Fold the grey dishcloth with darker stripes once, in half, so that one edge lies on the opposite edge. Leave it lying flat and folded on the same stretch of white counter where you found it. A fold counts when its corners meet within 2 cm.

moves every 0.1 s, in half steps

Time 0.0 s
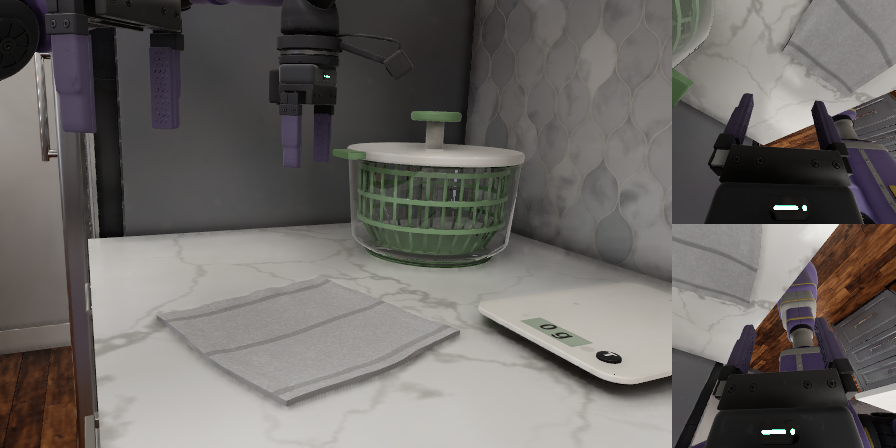C512 R467506343500600500463500407068e434466298 L493517408500600500464500407068e446463440

R496498498 L496498500500500500468
L510504487496506498500
R496500500 L530514469491516493500
L550526452485524488500
L566538439480532485500
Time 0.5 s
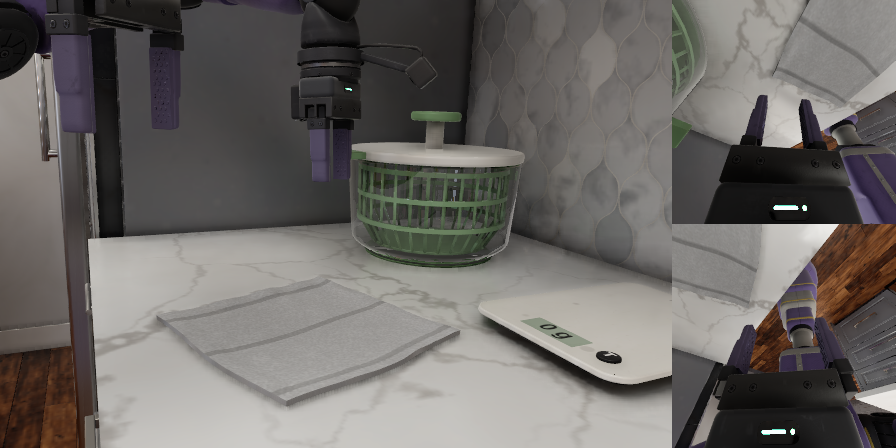C512 R467506343500600500463500407068e434467298 L502522400505600491451495413036e451463435

L568554436476536483500
L561566441476538481500
L543566457480532484500e534542466
L521558476484524486500e523532477
L505536489489514491500
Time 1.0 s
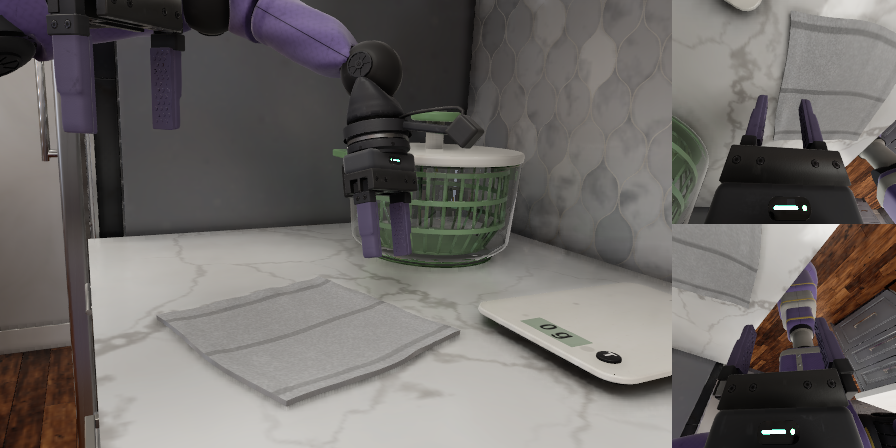C512 R467506343500600500463500407068e434466298 L515539389511595471427488433036e462471425

L498514496
hold
L496498500500500498500
hold
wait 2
L494496499
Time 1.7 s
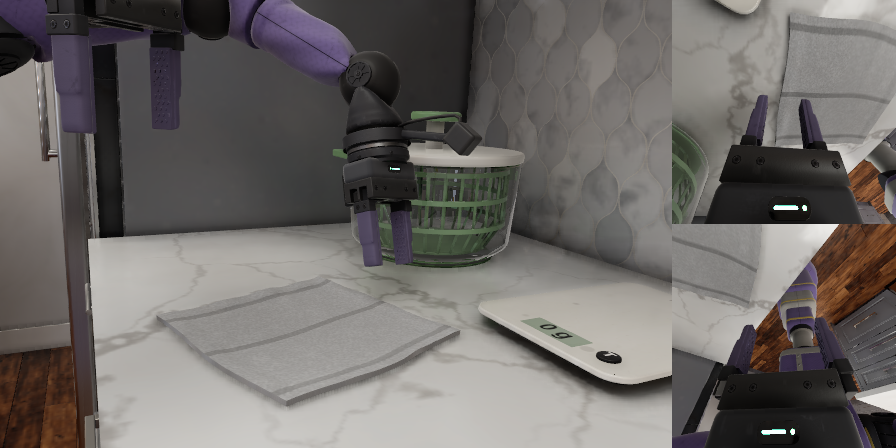C512 R467506343500600500463500407068e434466298 L515540388512595470426488434036e462472425

L492494497
L492496497
hold
L494498499
hold
hold
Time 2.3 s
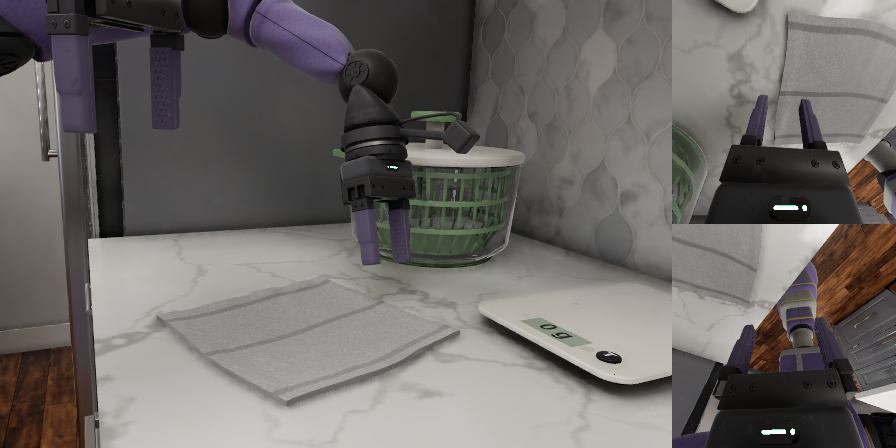C512 R467506343500600500463500407068e434466298 L514540388512595470426488434036e461472426

L494510499498500500500
L492526499e510510487
L492532499e510508483
L494530499
L494524499
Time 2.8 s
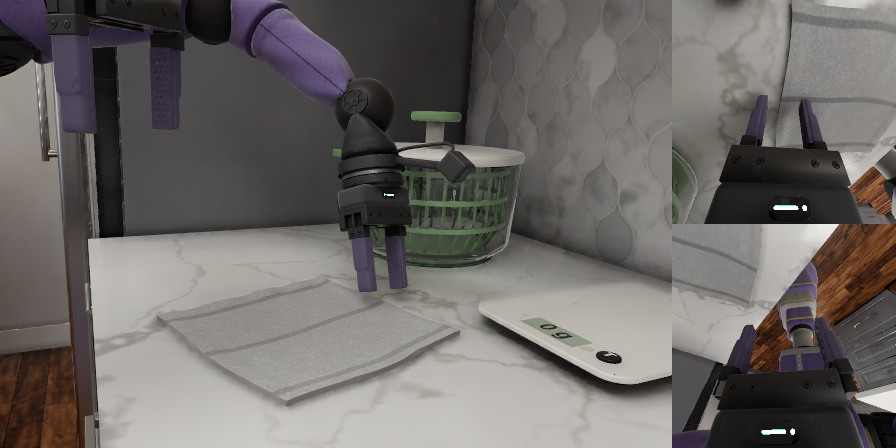C512 R467506343500600500463500407068e434467298 L514547388512594469426487434036e463474424

L496514502
L496506502e507506489
Le508500487
hold
hold
hold
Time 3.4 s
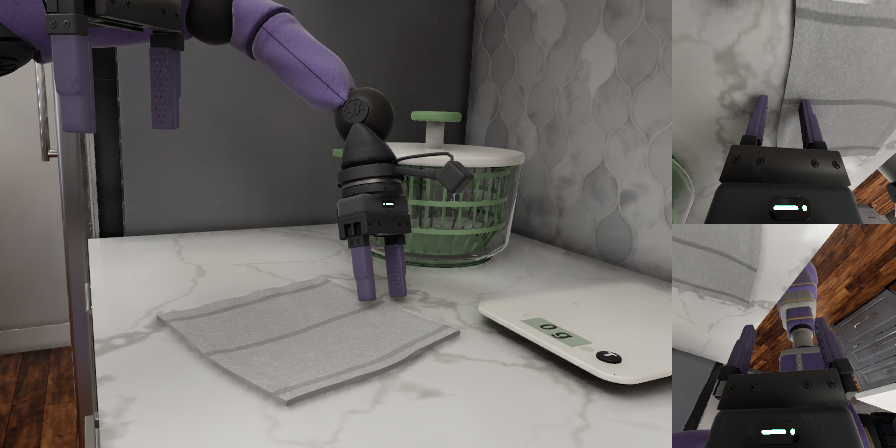C512 R467506343500600500463500407068e434467298 L514549388512594469426487434036e463474423

L496500500
L496502500
L494502497
L494502497
hold
hold
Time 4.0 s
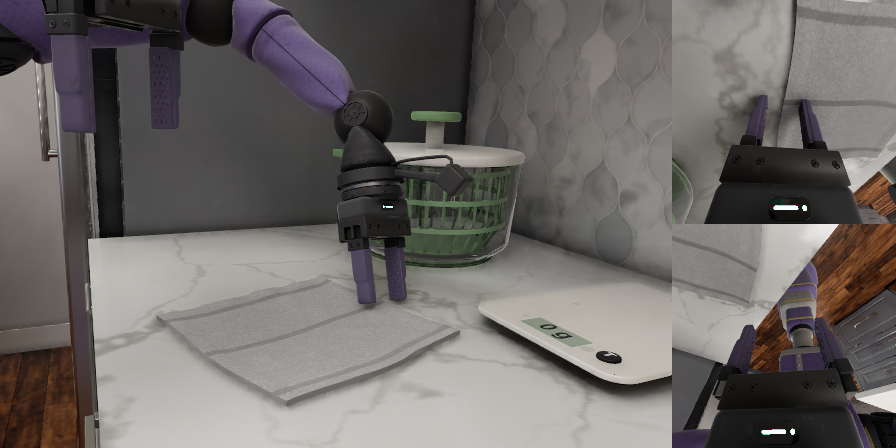C512 R467506343500600500463500407068e434467298 L514550388513594469426488434036e464475423

hold
L496500500500500502464
hold
hold
hold
L494498499
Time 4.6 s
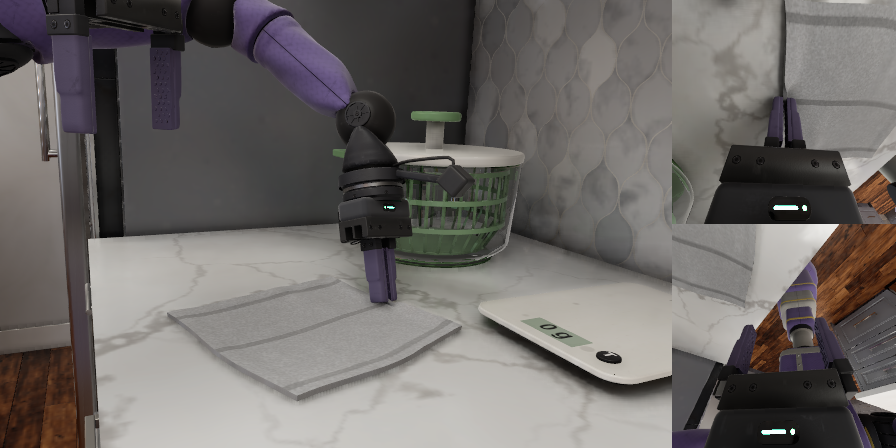C512 R467506343500600500463500407068e434467298 L514550388512594469426487434002e464475422

L494502499
hold
hold
L496502500
hold
L494504499
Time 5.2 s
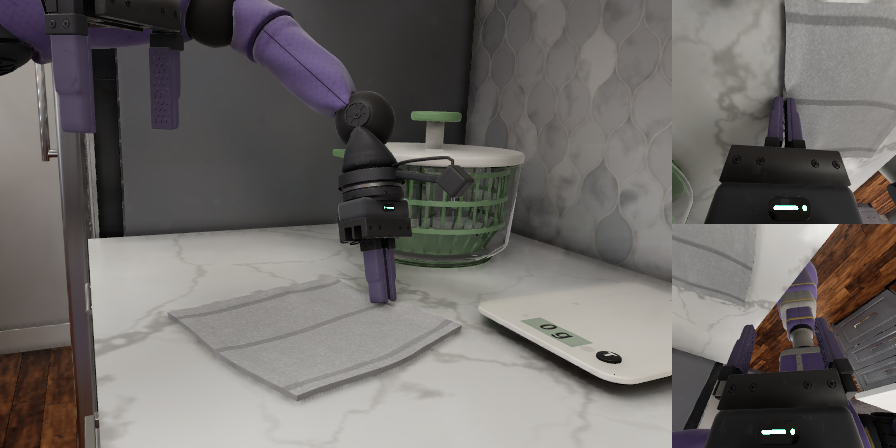C512 R467506343500600500463500407068e434467298 L514550388512594469426487434002e464475422

hold
hold
L494490497509500491500
L491478493520500482500
L484470486523500477500
L476466481523500475500
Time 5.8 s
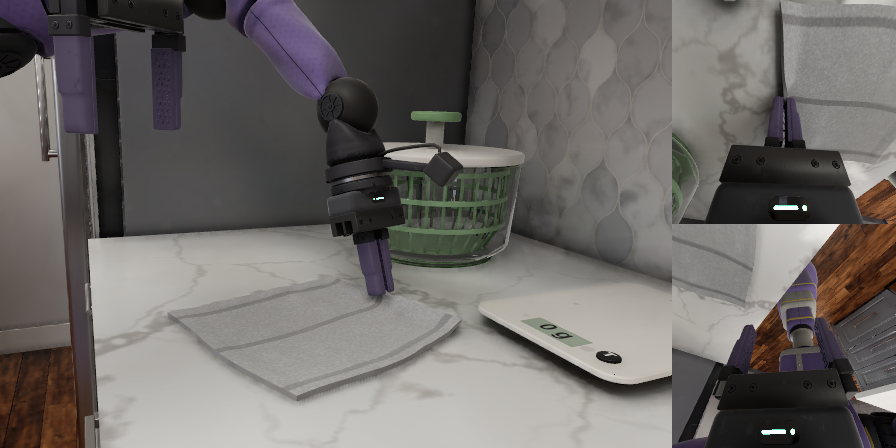C512 R467506343500600500463500407068e434467298 L513547387523595479426503433002e463465419

L468470478523500479500e495436441
L463478473520500482500e494466465
L460484467516500484500e495486489
L451486456512500485500e502502500
L440490447503500494500e505514509
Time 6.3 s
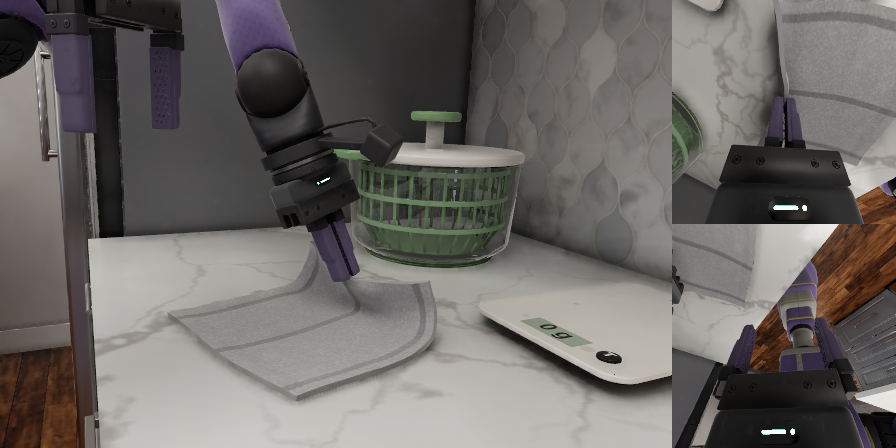C512 R467506343500600500463500407068e434466299 L503541379540592496428528436002e461455411

L434496442484500514500e505526525
R496498498 L436502442470500533500e506536537
L440508447465500536500e506536531
L445516453468500532500e511538513
L452524460475500527500
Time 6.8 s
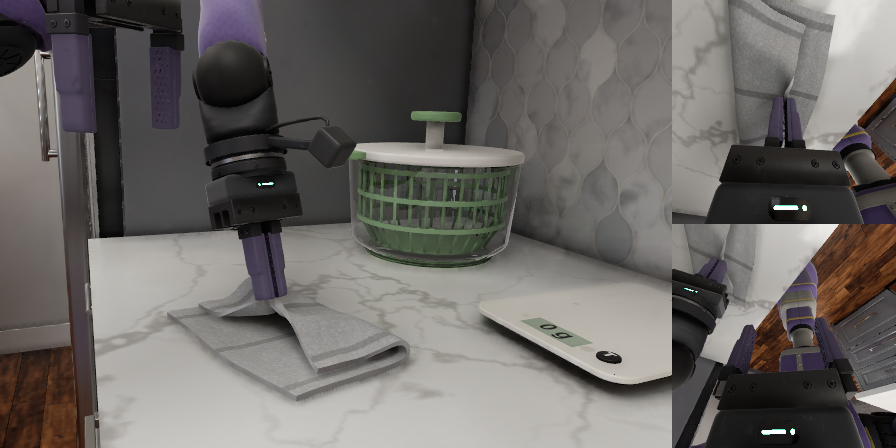C512 R467506343500600500463500407068e434466299 L486542364518595475426496433002e462463418

L463526469479500522500
L476522481486500514500
L485514488493500509500e507512491
hold
hold
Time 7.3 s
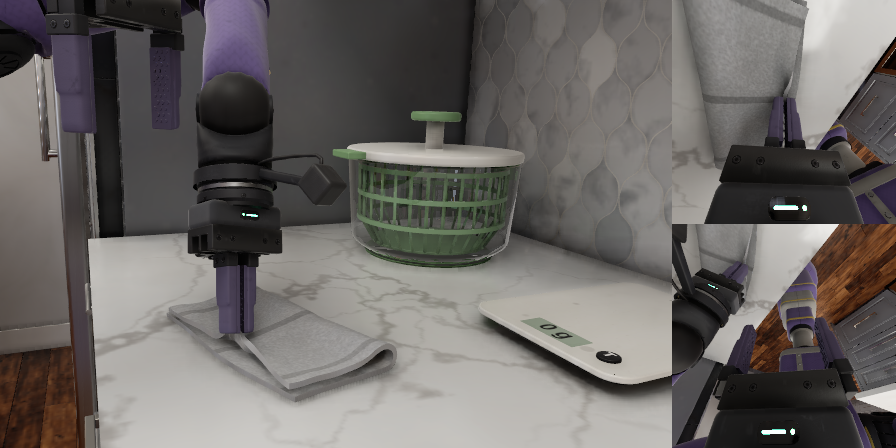C512 R467506343500600500463500407068e434467299 L481547359506593465427480435002e464467417

L496500500
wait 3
L494500499
L494502499
hold
hold
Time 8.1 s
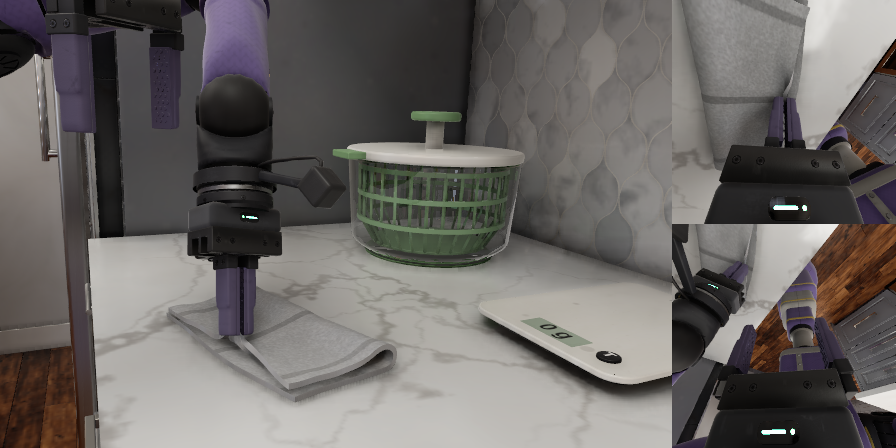C512 R467506343500600500463500407068e434467299 L481548359506593465427480435002e464467417

L496496500498500500520
L496494500
L494492497
L494488497
L492478501
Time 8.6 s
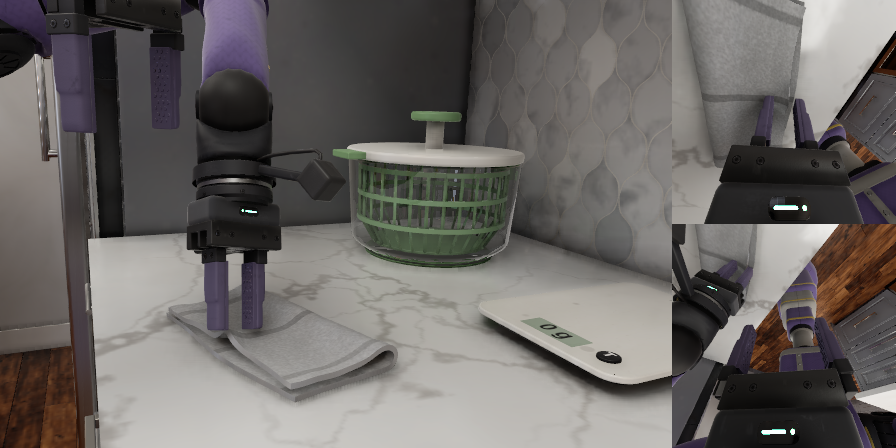C512 R467506343500600500463500407068e434467299 L481546359506593464427479435022e464466418

L491466509500500500540
L491446527500500500540
L495426544500500500531
L500420554
L504424555502500500500
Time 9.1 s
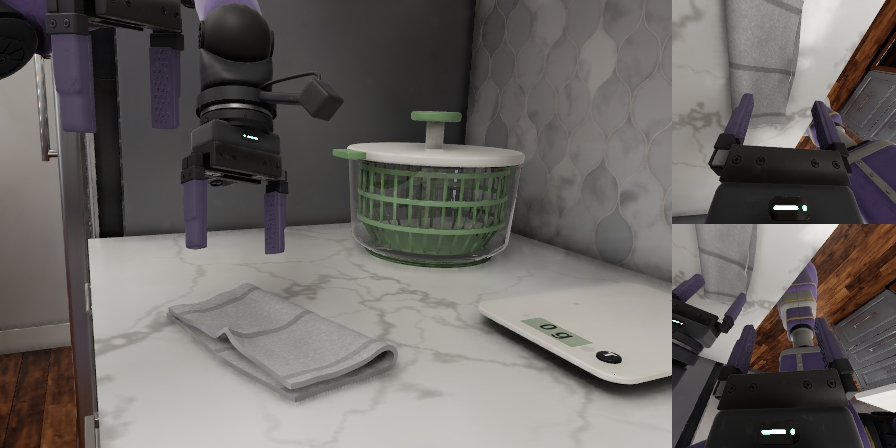C512 R467506343500600500463500407068e434467299 L481530369506593464427479435068e454463432

L503440543
L501458528
L500478514
hold
L496500500500500500500
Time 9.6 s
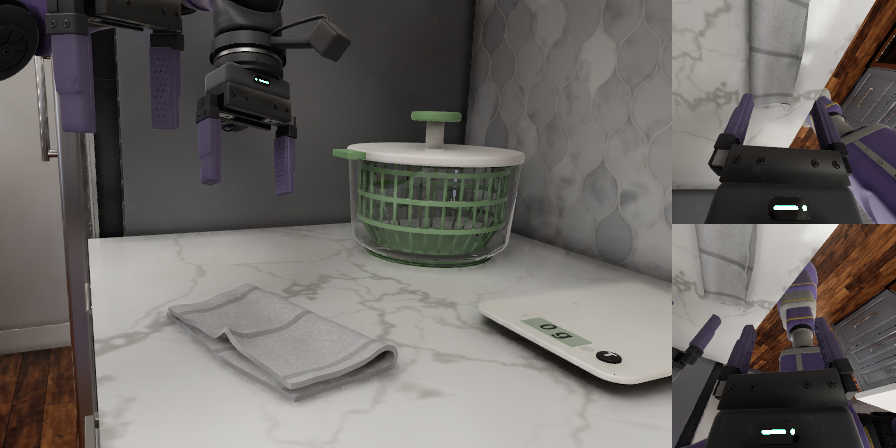C512 R467506343500600500463500407068e434467298 L482520376506593464427479435068e448464439

hold
hold
hold
hold
hold
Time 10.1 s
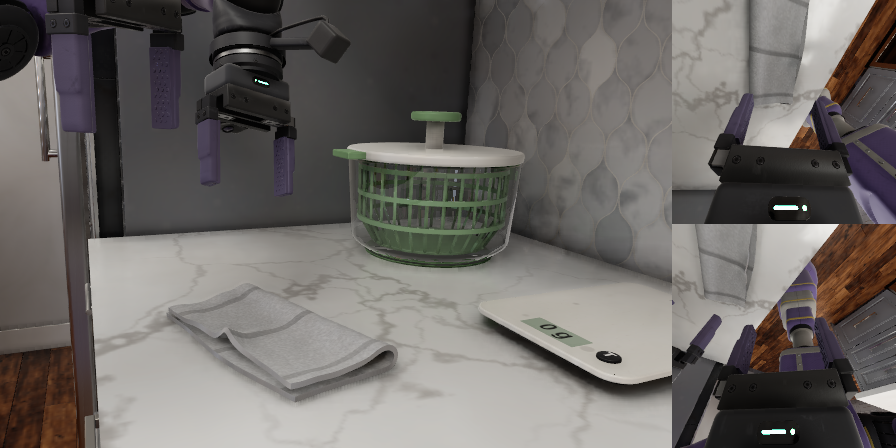C512 R467506343500600500463500407068e434467298 L482520376506593464427479435068e448464439

hold
hold
hold
hold
hold
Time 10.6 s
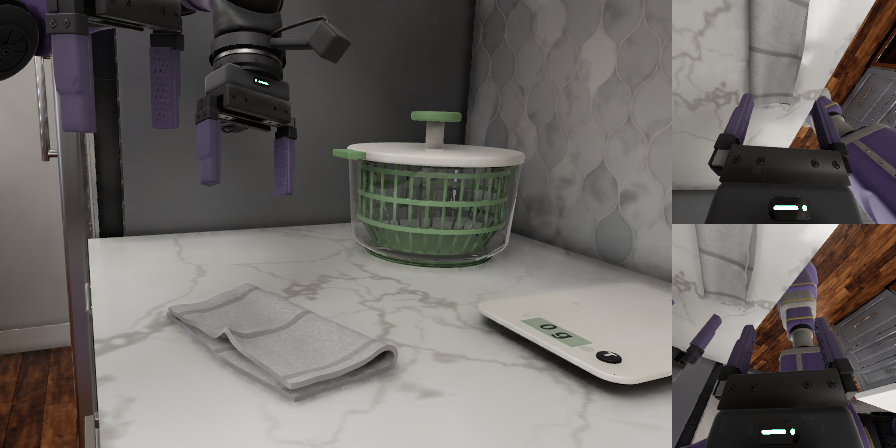C512 R467506343500600500463500407068e434467298 L482520376506593464427479435068e448464439

done
